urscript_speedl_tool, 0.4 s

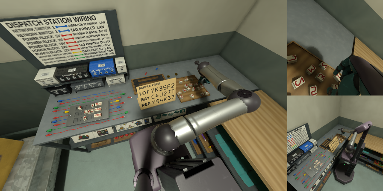R 525 651 587, -1 100 0, 97 1 25, 21, tips 15 22 124, 15 71 125, 6 43 74, -10 40 66, -22 39 60. Base. Camera 773, 0 83 56, 100 0 0

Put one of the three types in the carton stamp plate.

speedl(in_tool([0.005, 0.024, 0.088, -0.01, -0.02, 0.05]), a=5)
rq_move(200)
set_thumb([0.000, 0.000, 0.000])
set_index([0.000, 0.000, 0.000])
set_middle([0.000, 0.000, 0.000])
set_ring([0.000, 0.000, 0.000])
set_little([0.000, 0.000, 0.000])
set_base([0.000, 0.000, 0.000])
